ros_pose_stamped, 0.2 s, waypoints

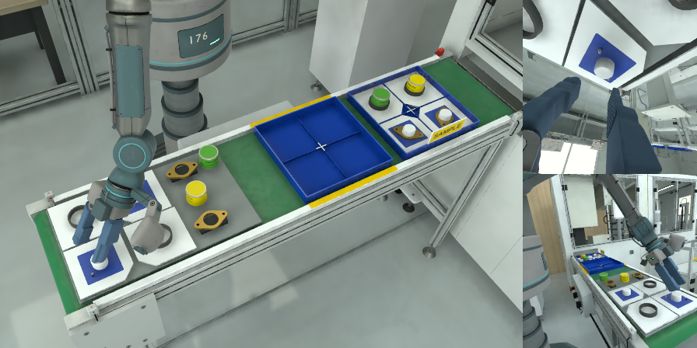R 561 -523 78, 17 -57 -80, 97 24 4, 47. Camera 1166 -608 1030, -48 40 -78, 60 80 4
pose: {position: {x: 0.5605, y: -0.5234, z: 0.0777}, orientation: {x: 0.591, y: 0.742, z: -0.180, w: 0.260}}
gripper: {position: 0.0467}

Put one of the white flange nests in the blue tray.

pose: {position: {x: 0.5609, y: -0.5235, z: 0.0669}, orientation: {x: 0.591, y: 0.742, z: -0.180, w: 0.260}}
